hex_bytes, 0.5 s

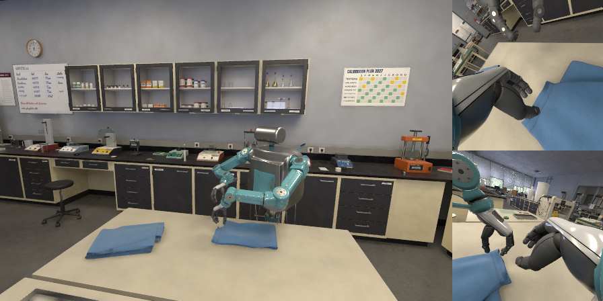R -41 591 1344, 7 80 -60, -81 -30 -50, 34, tips 15 23 124, 21 71 125, 4 72 125. L -26 675 1228, 9 99 -5, 84 -10 -54, 34, tips 15 -22 125, 21 -71 125, 4 -71 125. Base. Camera 778, 0 18 98, 100 -1 0

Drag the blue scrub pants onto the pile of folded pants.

5B347A89CB45349833A63800800800800800800800800800800800800800800800A58800800800800800800800800800800800800
